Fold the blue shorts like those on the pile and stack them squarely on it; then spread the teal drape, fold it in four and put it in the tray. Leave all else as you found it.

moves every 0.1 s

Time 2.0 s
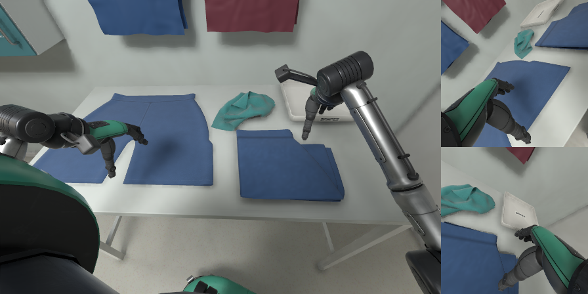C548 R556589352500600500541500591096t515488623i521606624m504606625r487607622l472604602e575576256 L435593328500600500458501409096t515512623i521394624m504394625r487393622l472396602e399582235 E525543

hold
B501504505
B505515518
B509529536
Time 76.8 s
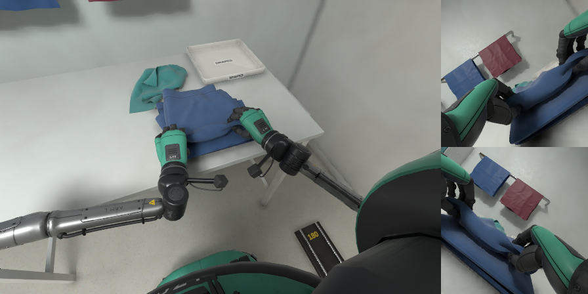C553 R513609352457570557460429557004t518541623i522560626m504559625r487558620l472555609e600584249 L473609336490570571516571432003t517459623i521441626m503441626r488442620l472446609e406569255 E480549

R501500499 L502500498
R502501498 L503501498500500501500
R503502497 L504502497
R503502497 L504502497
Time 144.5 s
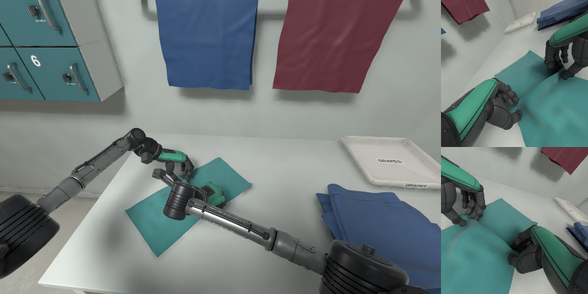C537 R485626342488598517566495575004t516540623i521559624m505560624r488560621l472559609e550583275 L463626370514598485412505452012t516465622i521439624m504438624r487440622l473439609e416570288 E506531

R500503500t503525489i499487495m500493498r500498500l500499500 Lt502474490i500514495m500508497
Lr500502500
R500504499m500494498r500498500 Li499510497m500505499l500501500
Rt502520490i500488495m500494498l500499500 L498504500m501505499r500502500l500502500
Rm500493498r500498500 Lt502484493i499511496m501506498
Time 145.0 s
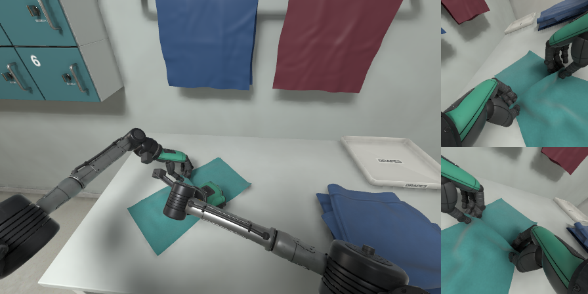C537 R485626342488598517566495575001t516543622i521558624m505559624r488558621l472558609e550583275 L463626370514598485413506452000t516457620i520443624m504441624r488443621l472441609e416570288 E506531

Ri499487495l500499500 Lt502483493i500512496m500507498r500502500l500503500
Rt502520490
Rr500498499l500499500 Lt502483492i500513496m500507498r500502500
Lt502482492i499514495m501507498r500502500l500502500
Rt502521490 Lm501507498r500502500
Rr500499500 Li498514495m500507498r500502500
R500503499 L498504500t501481491m500508497
R500499499 L498500500i499515494r500502500l500501500
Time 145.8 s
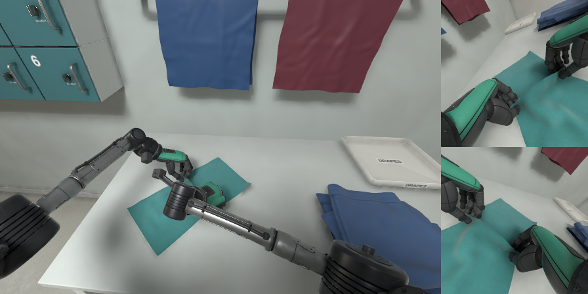C537 R485626342488598517566495575001t516543622i520559624m504559624r488556620l472557609e550583275 L463625370515598485413506452000t516457621i521443625m504443625r488446621l472445609e416570288 E506531

R500494500i500486495m500493498 L498495500t502480491
R500486500r500499500 L498487500
R500479500l500499500 L499479500i499516494m500507497r500501500l500501500
R500473499m500493497 L500473500t502480490r500501500
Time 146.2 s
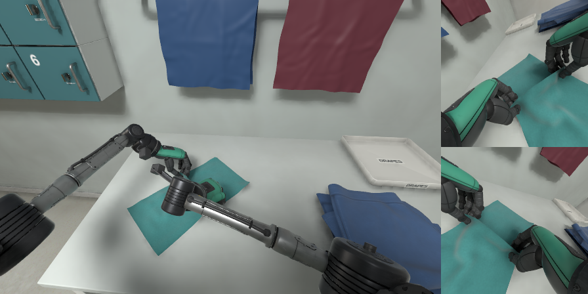C537 R485621342488598517566495575000t516543622i521558624m504558625r488555620l472557609e551582276 L463621370514598485413505452000t517456622i522442625m504445624r488448621l472446609e414569287 E506531

R500472500t502522490i499486495r500499500 L500472500
R500473500 L500473500t501479490m501506498r500501500l500501500
R500476500m501492497e501490507 L500476500
R500481500i500485494r500499500l500499500e502489507 L500480501i498517494r500501500
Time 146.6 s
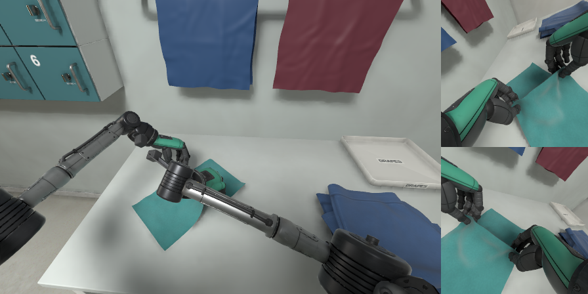C537 R485611342488598517566495575000t516543622i520558625m504558625r488554620l472556609e551579278 L463610370514598485413505451000t517456622i522442625m504446624r488449621l472447609e411566287 E506531

R500486500e502490507 L500485500i498517493m500506497
R500493500t502523489 Lt501478489m500507497r500501500l500501500
R500497500r500499500 Li497517493
hold
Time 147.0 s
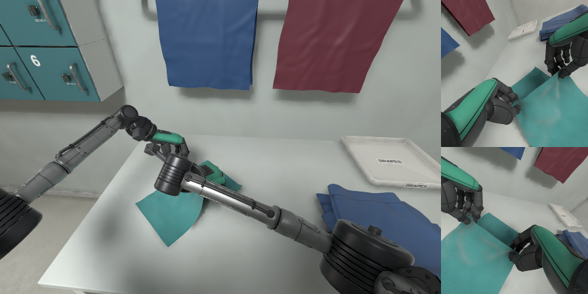C537 R485607342488598517566495575000t517543623i522558625m505558625r488554621l472555609e551576280 L463607370514598485413505451000t517457622i522443626m504447624r488450621l472448609e411565288 E506531

Li498518493
Rr500498500 L500499500
hold
Lr500501500
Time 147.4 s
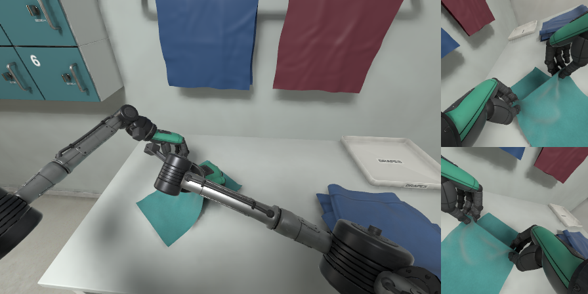C537 R485607342488598517566495575000t517543623i522558625m505558625r487553621l472555609e551576280 L463607370514598485413505451000t516457622i520443626m504447624r488450621l472448609e411565288 E506531

Rr501498499 Ll501501500
R501499500 L500499500
R501495500 L500495500
R501490500 L500490500
R500483499501500499500 L500484500501500499500
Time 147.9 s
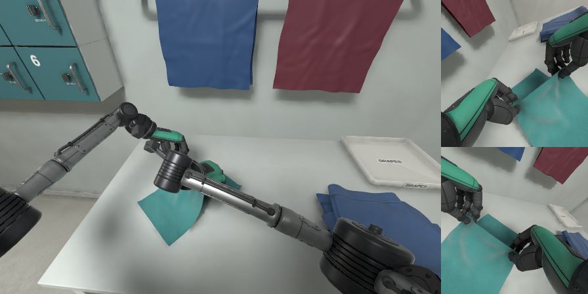C537 R485605342488598517566495575000t517543623i522558625m505558625r488552620l472555609e551576280 L463604370514598485413505452000t517457622i520443626m504447624r488451621l473449609e411564288 E506531

R500478499501499499500e502486508 L500479499
R500473500501499498500e504480512 L499474499502499498500
R502471501502499498500e503480512 L499471500502499498500
R502471501502498498500e501485509 L499471500502498498500
